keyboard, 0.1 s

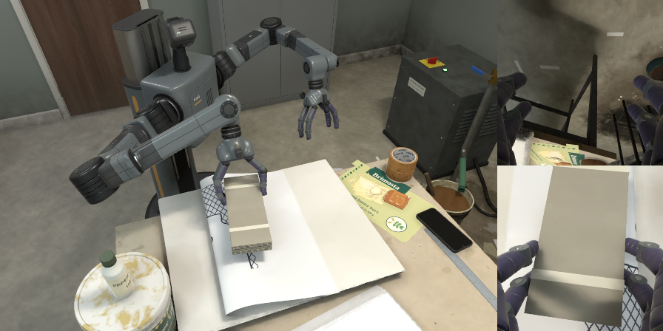R -59 821 803, 13 87 -47, -96 0 -27, 104, tips 22 -60 176, 22 64 176, -22 58 176, -22 -65 176. L 252 946 1287, 10 94 -33, 81 12 58, 140, tips 22 80 176, 22 -80 176, -22 -80 176, -22 80 176. Camera 967, -3 66 75, 100 5 0

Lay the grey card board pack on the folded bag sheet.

R> a1 f9 w2 q2 x14
